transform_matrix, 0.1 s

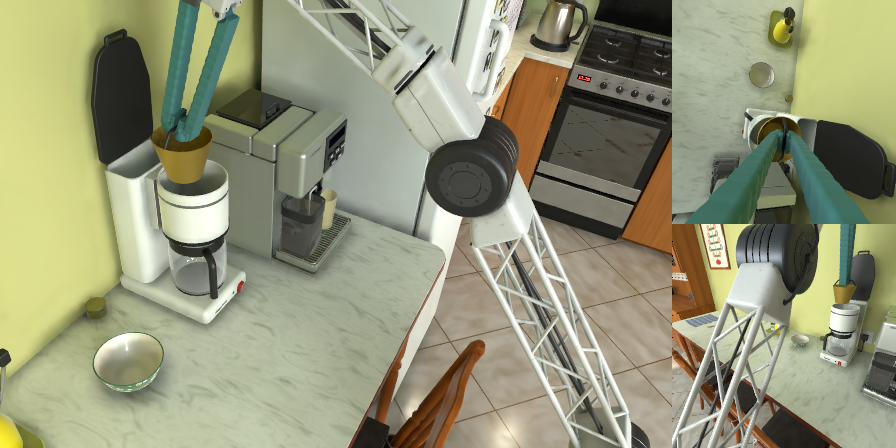R 1014 55 468, 31 0 -95, 95 0 31, 2. Camera 364 855 1042, 29 -73 -62, -90 -43 9
matrix: -0.005 0.952 0.306 1.014 1.000 0.005 0.001 0.055 0.000 0.306 -0.952 0.468; gripper: 0.002

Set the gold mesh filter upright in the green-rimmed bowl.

matrix: -0.006 0.951 0.309 1.009 1.000 0.005 0.002 0.100 0.000 0.309 -0.951 0.468; gripper: 0.000
